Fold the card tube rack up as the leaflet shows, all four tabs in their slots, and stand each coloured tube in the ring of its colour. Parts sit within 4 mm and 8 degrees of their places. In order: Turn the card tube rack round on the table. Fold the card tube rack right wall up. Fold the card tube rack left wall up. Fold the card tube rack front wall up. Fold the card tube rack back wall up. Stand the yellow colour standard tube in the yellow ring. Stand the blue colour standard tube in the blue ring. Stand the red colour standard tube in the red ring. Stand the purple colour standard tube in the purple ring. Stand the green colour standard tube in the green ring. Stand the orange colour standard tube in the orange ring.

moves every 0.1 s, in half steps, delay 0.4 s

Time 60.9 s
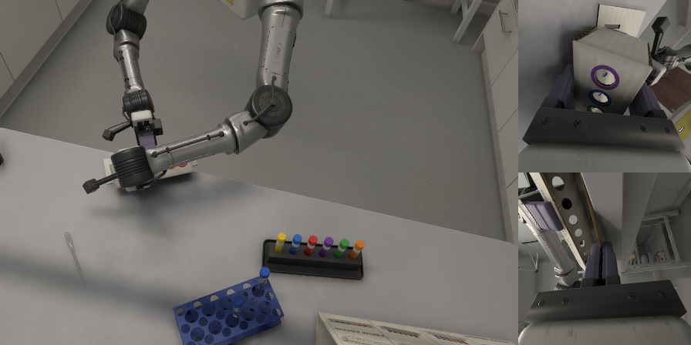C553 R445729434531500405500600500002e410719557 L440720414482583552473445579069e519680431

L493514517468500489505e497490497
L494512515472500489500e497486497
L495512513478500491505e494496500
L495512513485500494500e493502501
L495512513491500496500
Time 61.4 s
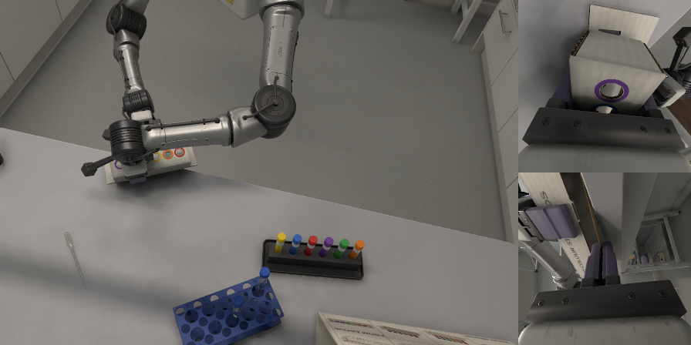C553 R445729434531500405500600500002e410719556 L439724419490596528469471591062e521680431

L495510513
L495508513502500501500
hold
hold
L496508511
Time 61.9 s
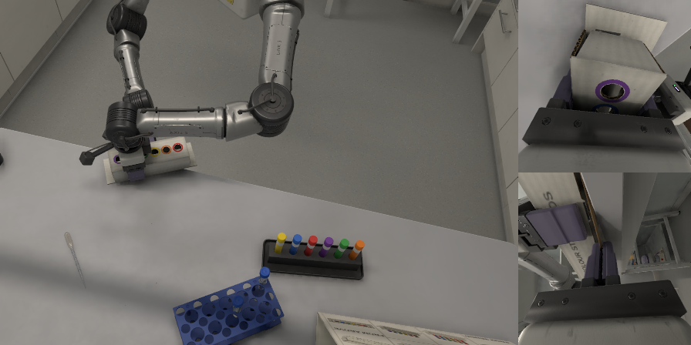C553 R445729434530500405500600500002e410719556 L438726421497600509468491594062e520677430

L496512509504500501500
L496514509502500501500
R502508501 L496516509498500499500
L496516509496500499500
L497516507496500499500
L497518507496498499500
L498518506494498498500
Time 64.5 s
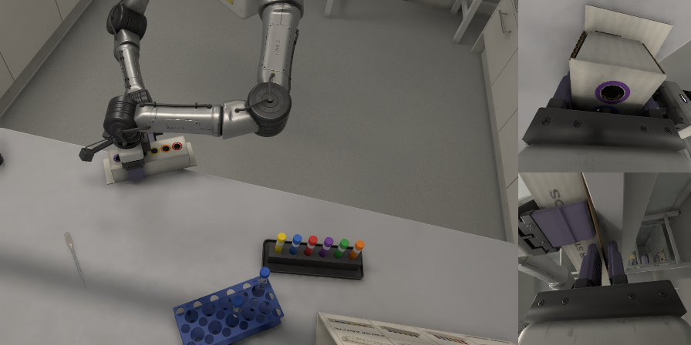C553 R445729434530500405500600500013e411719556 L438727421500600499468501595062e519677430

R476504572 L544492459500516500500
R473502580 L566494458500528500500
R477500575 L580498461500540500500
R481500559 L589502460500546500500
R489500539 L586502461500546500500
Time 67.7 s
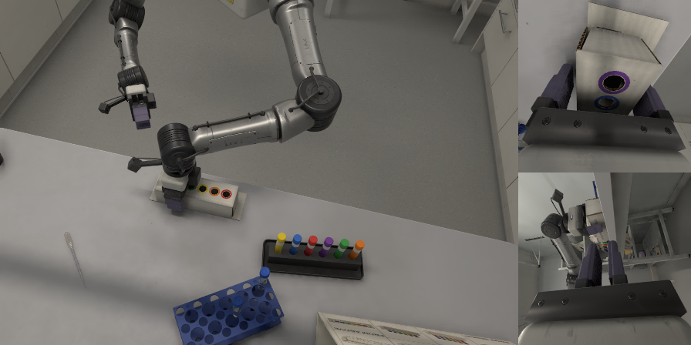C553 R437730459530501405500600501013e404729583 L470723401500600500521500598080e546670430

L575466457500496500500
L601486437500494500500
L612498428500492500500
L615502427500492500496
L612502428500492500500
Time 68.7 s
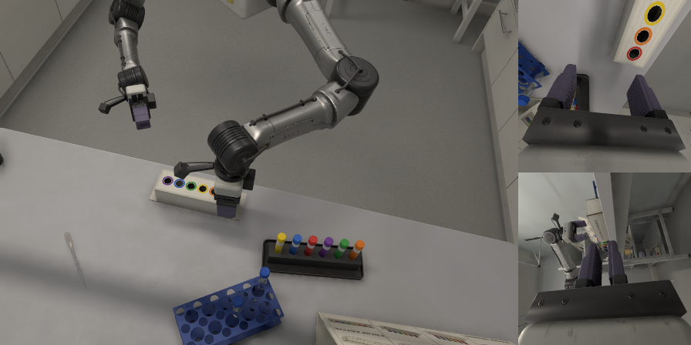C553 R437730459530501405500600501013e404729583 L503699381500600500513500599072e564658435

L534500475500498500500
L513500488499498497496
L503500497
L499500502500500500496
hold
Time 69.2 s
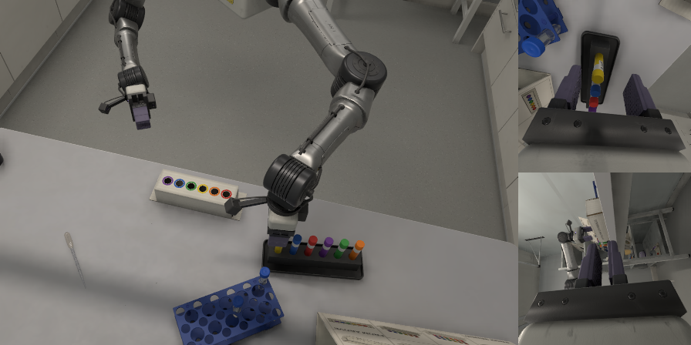C553 R437730459530501405500600501013e404729583 L527699364500600500507500600060e567656436

L500500500500500500496
hold
L498500499500500500496
L498502499
L500512500500502500496
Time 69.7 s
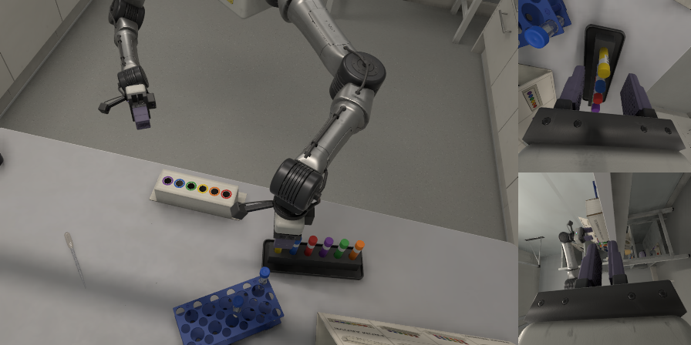C553 R437730459530501405500600501013e404729583 L529699363500600500506500600052e566656436

L500524500
L498538499500500500496
L496548499
L498544499500500500496
L501532498
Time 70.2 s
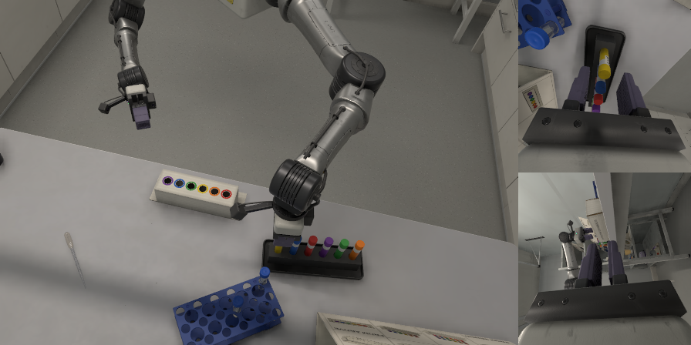C553 R437730459530501405500600501013e404729583 L529700363500600500507500600040e566657435

L501516498500500500496
hold
L500500500500500500496
hold
L500498500500500500496
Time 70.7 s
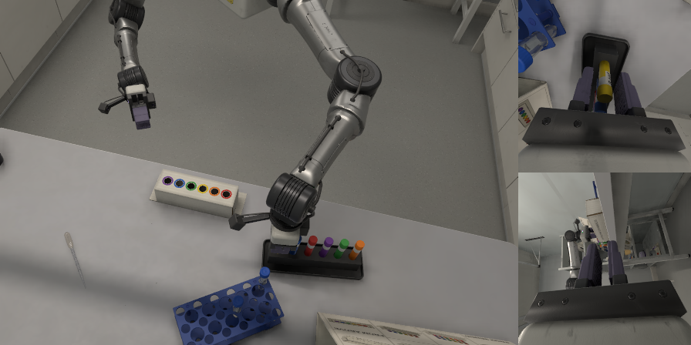C553 R437730459530501405500600501013e404729583 L528711363500600500507500600032e565660435

hold
L500500500500500500496
hold
L500500500500500500496
hold
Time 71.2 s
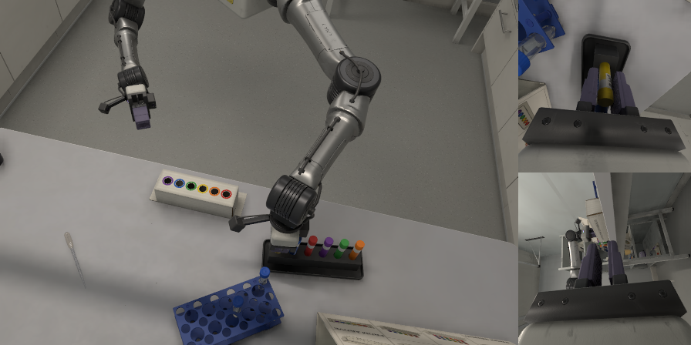C553 R437730459530501405500600501013e404729583 L528711363500600500507500600020e565660435

hold
L500498500
L500484500
L499466502
L500442500
L496426499
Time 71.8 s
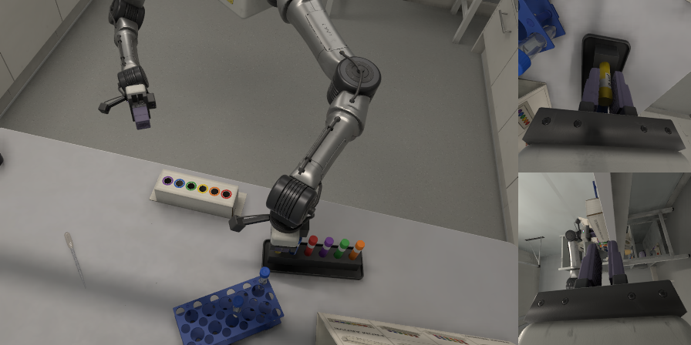C553 R437730459530501405500600501013e404729583 L528711363500600500507500600017e565660435

L480434512500502500500
L459454533500504500500
L435478554500506500500
L418494566500508500500
L411504572502508501500
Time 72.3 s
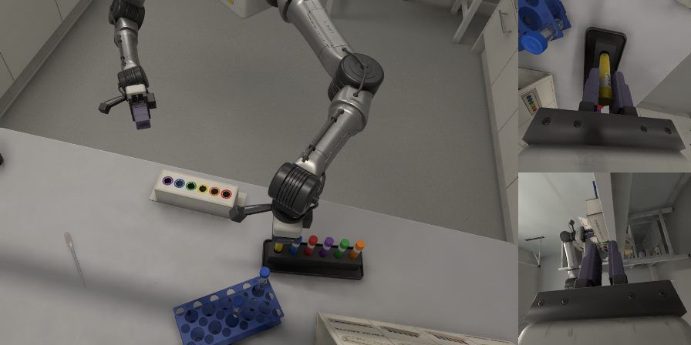C553 R437730459530501405500600501013e404729583 L528699363500600500507500600017e565657435

L409506571502508501500e491502496
L410508570502508501500e478500489
L410506570502510501500
L416504566502508501500
L426500557500506500500
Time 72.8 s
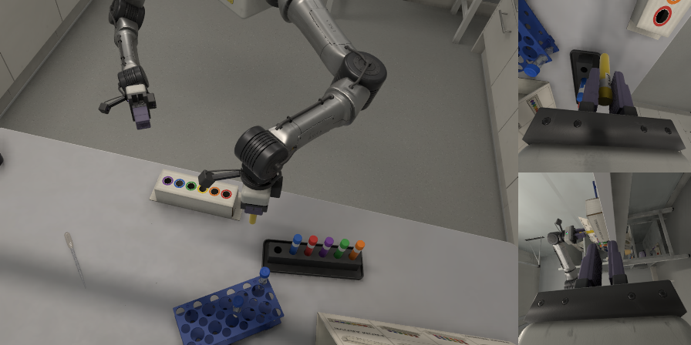C553 R437730459530501405500600501013e404729583 L510693377500600499512501599017e566656436

L446500539500504500500
L464500525502504501500
L484500513
hold
L500500500
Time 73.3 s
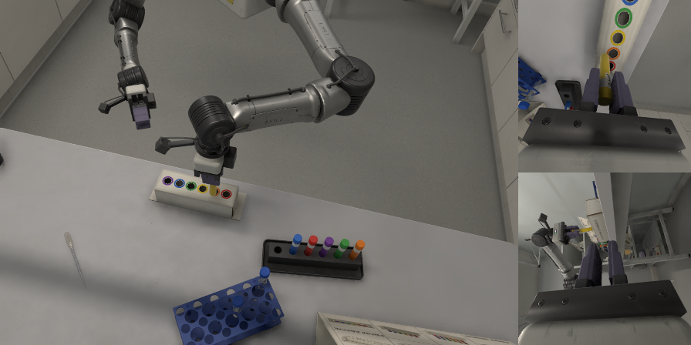C553 R437730459530501405500600501013e404729583 L488694394501600500520500598017e559658433

hold
L500500500
L501512503
L502526505497500501500
L502538505
L502548505
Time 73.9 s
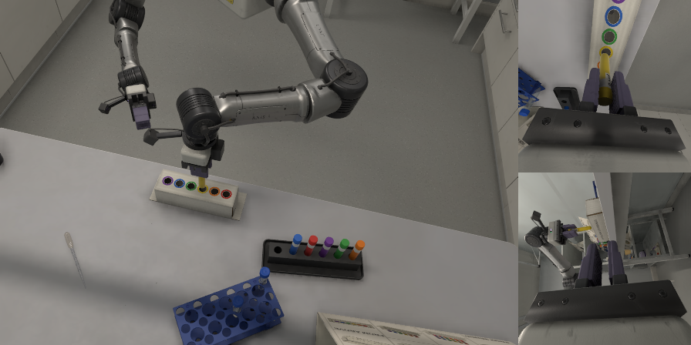C553 R437730459530501405500600501013e404729583 L483694398500600500521500598017e556659432

L500552504
L499552502
L499542502
L497532501500500500515
L497518501
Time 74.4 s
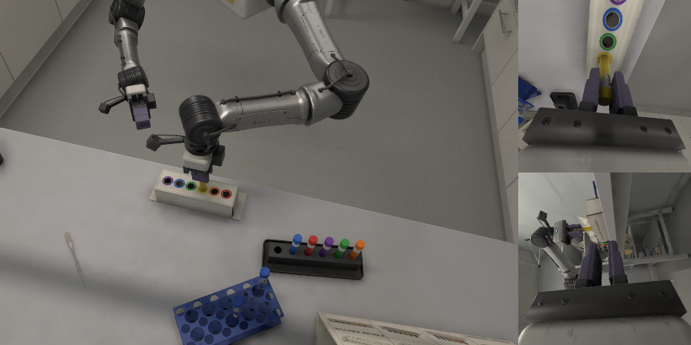C553 R437730459530501405500600501013e404729583 L484702399500600499521501598017e558661432

hold
hold
hold
L500500500
L501496498
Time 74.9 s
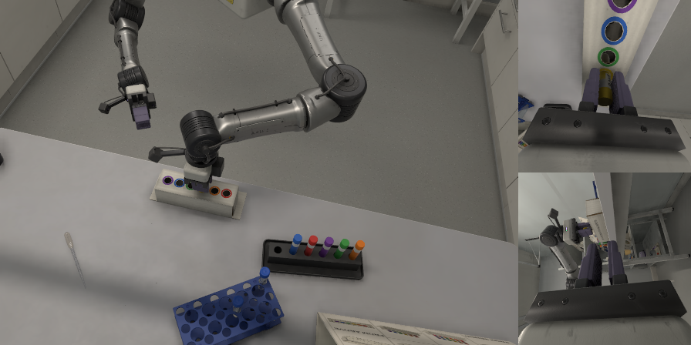C553 R437730459530501405500600501013e404729583 L483712399500600499521501598017e558663433

L501484498
L500468500
L502448501
L508434497500498500506
L536446475500496500500
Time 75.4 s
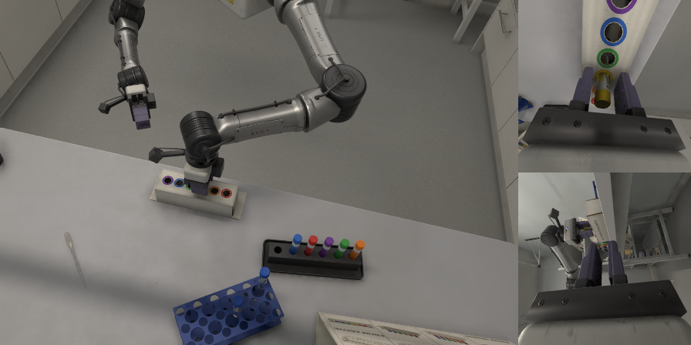C553 R437730459530501405500600501013e404729583 L483712399500600499521501598032e558664433

L569472452502494501500
L595490439502492501500
L606496433500492500500
L606500428498492499500
L602502428498492499500
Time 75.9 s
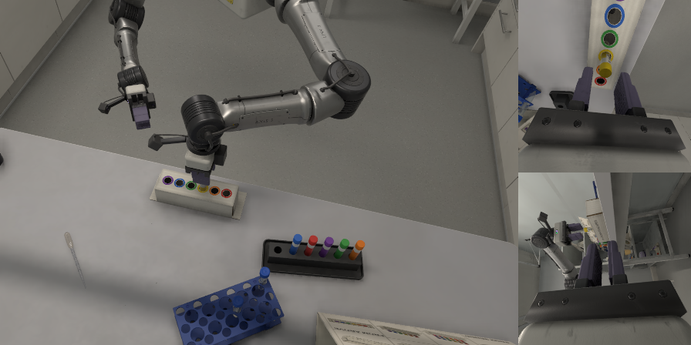C553 R437730459530501405500600501013e404729583 L486699397500600499520501598037e560660433

L602502428500494500500
L602502428500494500500
L592502437499492497500
L576500450499494497500
L552500467498496499500
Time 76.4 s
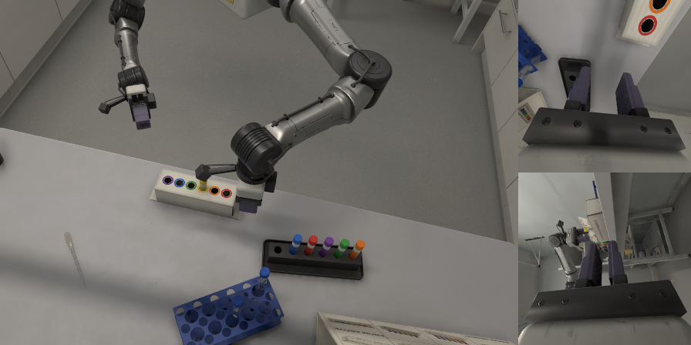C553 R437730459530501405500600501013e404729583 L513698379499600500513501599038e571656438

L532500478e497496497
L515502489e497494497
hold
hold
hold
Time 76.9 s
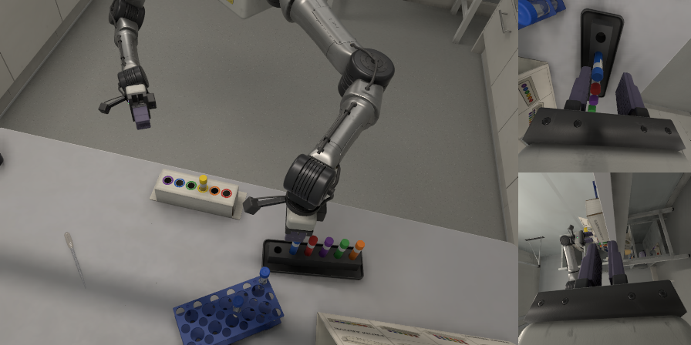C553 R437730459530501405500600501013e404729583 L535698364499600500507500600038e571656438

L498514499500498500500
L499530497502498501496
L499546497
L500554500
L499546502
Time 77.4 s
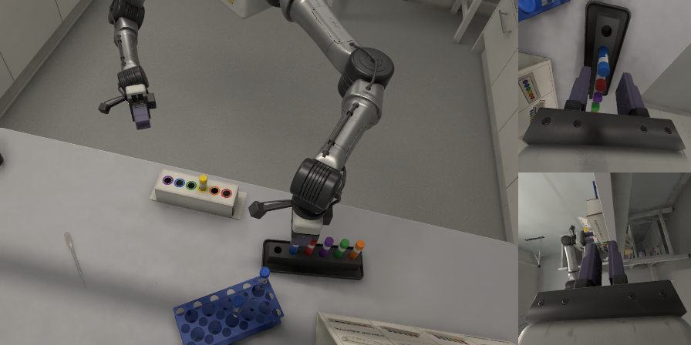C553 R437730459530501405500600501013e404729583 L537698363500600499507501600038e571655438

L501532503500500500496
L502516501
L500504500500500500496
hold
L500500500500500500496
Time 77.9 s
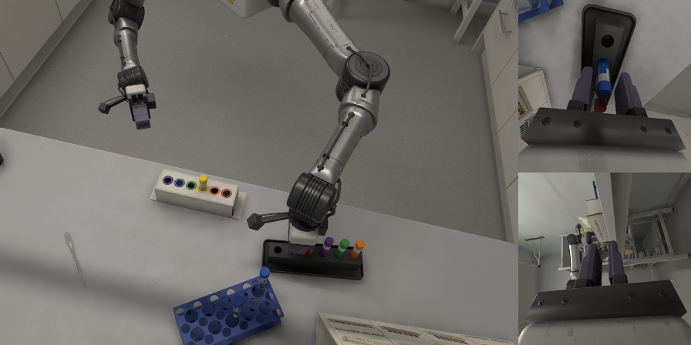C553 R437730459530501405500600501013e404729583 L537710363499600500506500600034e570658437

L500500500
L500500500500500500496
hold
L500500500500500500496
hold
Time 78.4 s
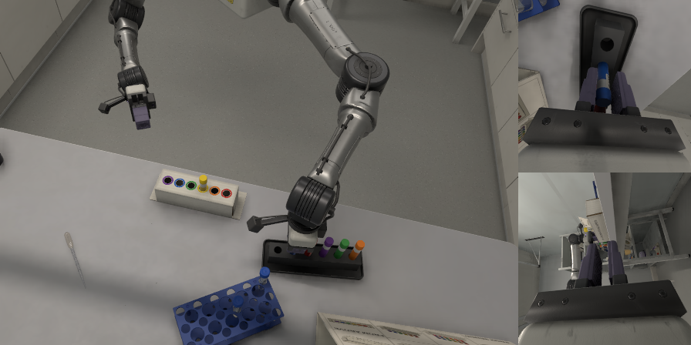C553 R437730459530501405500600501013e404729583 L537712363499600500506500600022e570658437

L500496500
L500480500
L500460500500500500506
L496436499
L489422500
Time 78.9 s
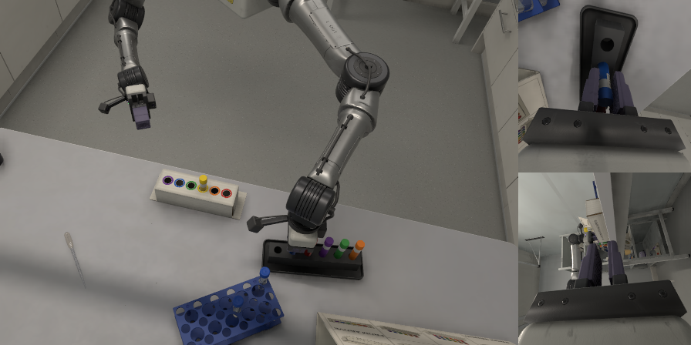C553 R437730459530501405500600501013e404729583 L537712363499600500506500600018e570658437

L462432515500502500500
L435454534500504500500
L410468553501506498500
L398472561500506500500
L394474561500506500500e477498487
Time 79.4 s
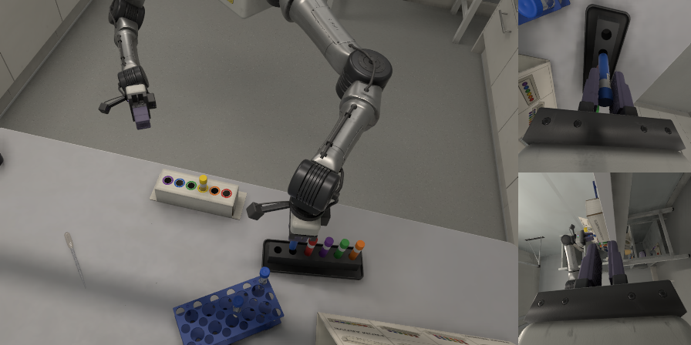C553 R437730459530501405500600501013e404729583 L535697363499600500506500600017e570656437

L395476559502506501500e466498482
L394476557502506501500
L391478558502506501500
L391482562502508501500
L392486565502508501500
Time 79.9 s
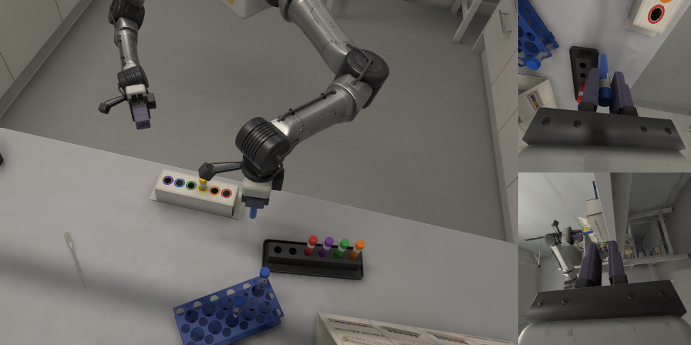C553 R437730459530501405500600501013e404729583 L510688378500600499512501599017e567655436

L402494558500506500500
L414500548500504500500
L437502535502504501500
L458502524
L480502512
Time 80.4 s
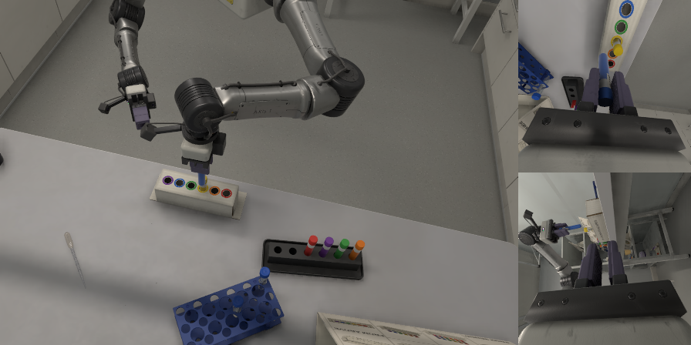C553 R437730459530501405500600501013e404729583 L481683394500600500518500598017e553657431

hold
L500500500
hold
L500504500
L499520502
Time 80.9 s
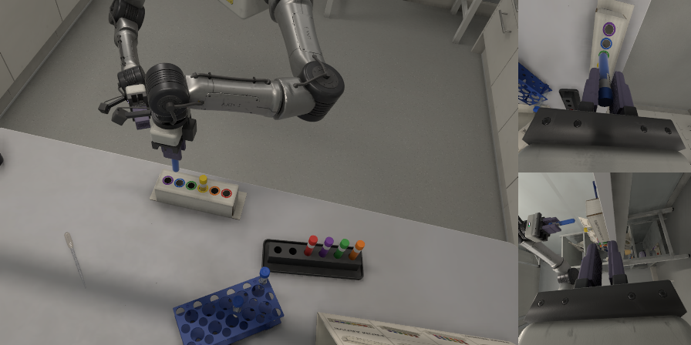C553 R437730459530501405500600501013e404729583 L469684401500600500520500598017e543659428

L501540503e510504502
L502556505498500499500
L502562505
L500562504
L499556504
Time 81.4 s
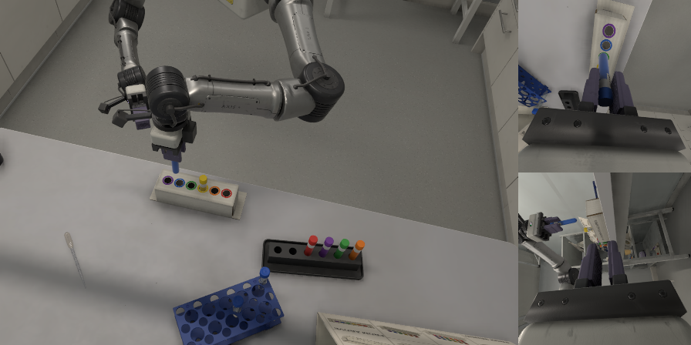C553 R437730459530501405500600501013e404729583 L469687401500600501520499598017e543659428

L499558504499500502500
L499560504
L501550503
L500534500500500500514
L499516497
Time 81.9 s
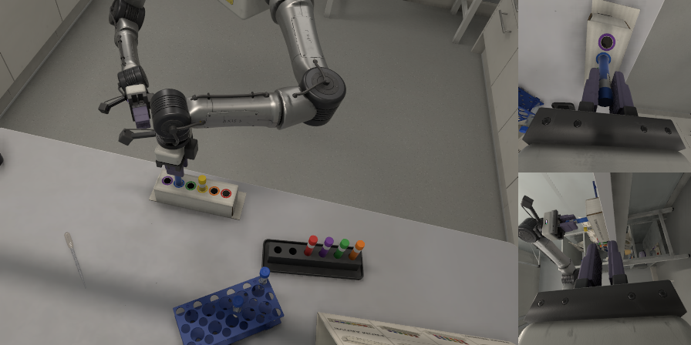C553 R437730459530501405500600501013e404730583 L469702402500600500520500598017e545663429

hold
L500500500
hold
hold
L500496500
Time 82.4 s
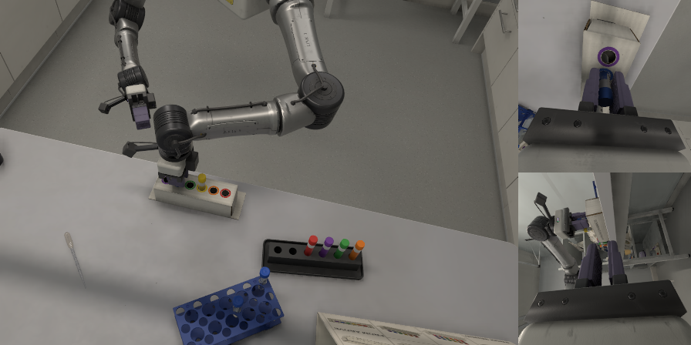C553 R437730459530501405500600501013e404730583 L469712403500600500520501598021e546667430

L500480500
L502462501500500500506
L508444497
L519434490
L553454474500498500500
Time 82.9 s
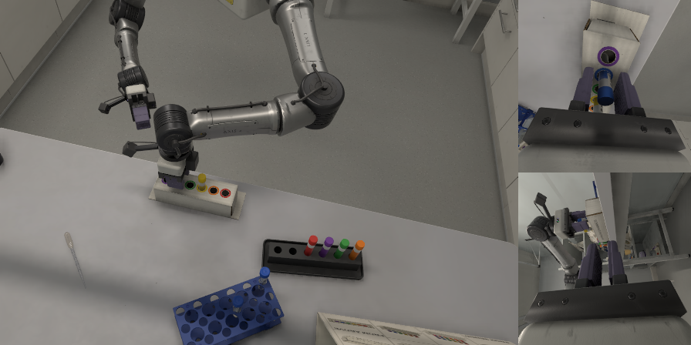C553 R437730459530501405500600501013e404730583 L469712403500600500520501598031e546667430

L591482456500494500500
L614498442500494500500
L620500436500494500500
L619504438501494498500e565476526
L616504441500494500500e557476525
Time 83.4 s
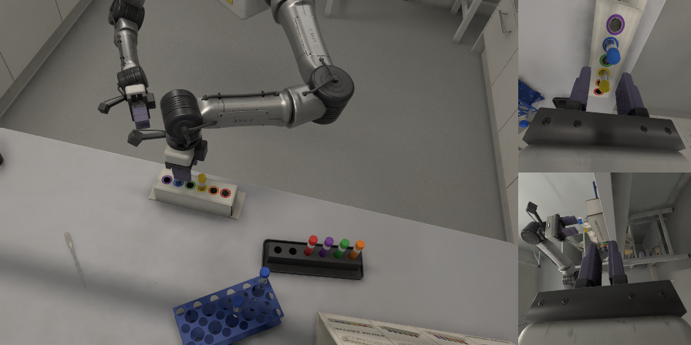C553 R437730459530501405500600501013e404730583 L477699399500600499519501598037e550663430

L614504440500494500500e547482523
L615502438500494500500e536486519
L616500436500494500500
L615500438498494499500
L602500448498494499500
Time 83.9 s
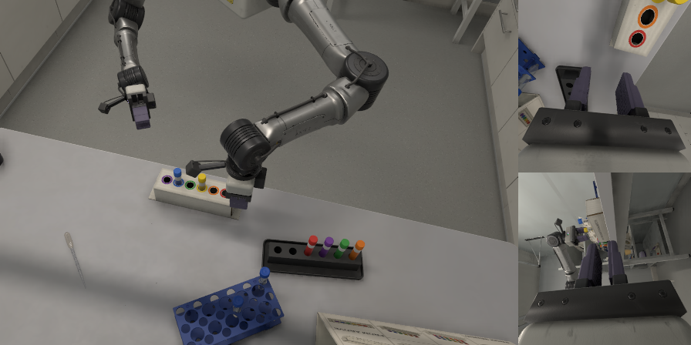C553 R437730459530501405500600501013e404729583 L509699382499600500513500599037e568657436

L586498457
L563500467501498498500
L537502476501498498500
L516500487
hold
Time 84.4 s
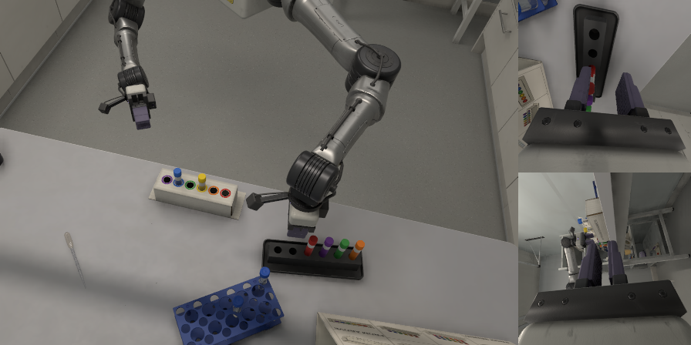C553 R437730459530501405500600501013e404729583 L538699367499600500508500600037e575654440

hold
hold
L498514499498498499496
L497530497
L497542497
L497548497
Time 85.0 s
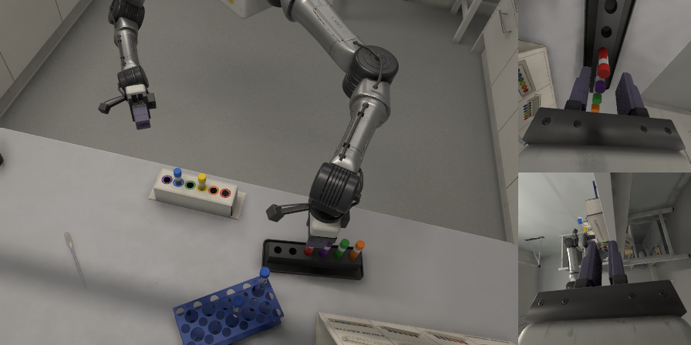C553 R437730459530501405500600501013e404729583 L546699362500600500507500600037e573655439

L499540497500500500496
L501528496
L503514497500500500496
hold
L500500500500500500496
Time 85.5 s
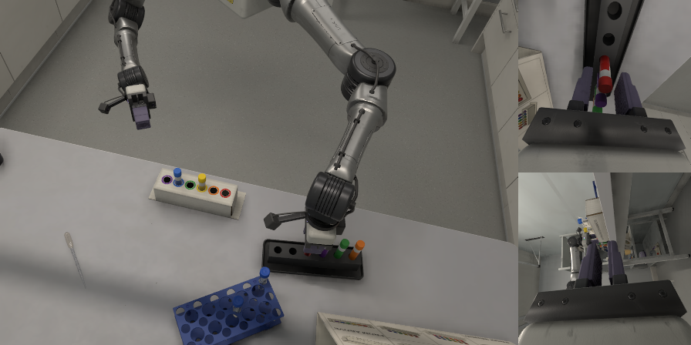C553 R437730459530501405500600501013e404729583 L545707362500600499506501600033e572657439

hold
L498500499500500500496
hold
L500500500500500500496
hold
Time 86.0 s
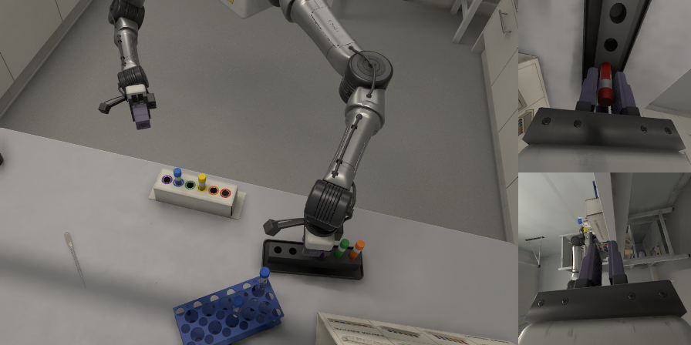C553 R437730459530501405500600501013e404729583 L545711361500600500506500600021e572658438

hold
L500496500
L500484500
L498466499
L499442497
L496426500
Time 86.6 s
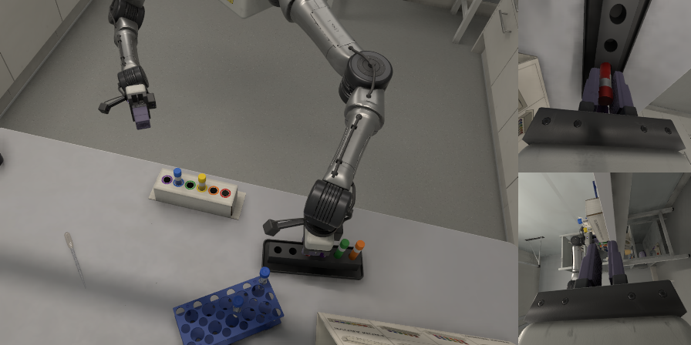C553 R437730459530501405500600501013e404729583 L545711361500600500506500600017e572658438

L476438516500502500500
L454460535500504500500
L428486551500506500500
L409502561502508501500
L402506567502508501500
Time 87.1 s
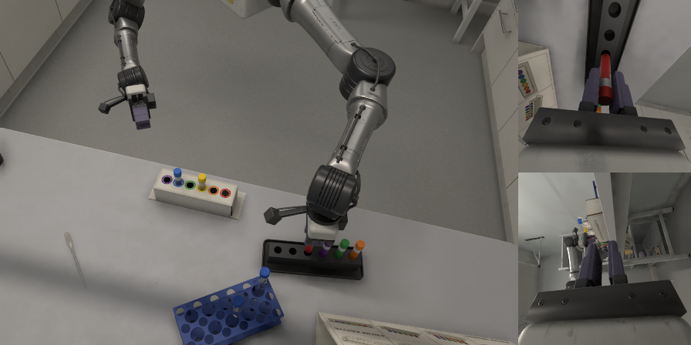C553 R437730459530501405500600501013e404729583 L544698362500600499506501600017e572655438

L402504567502508501500
L406500568501508503500
L407498571501508503500e487502490
L415500567500506500500e479502487
L422500560500506500500e474504485
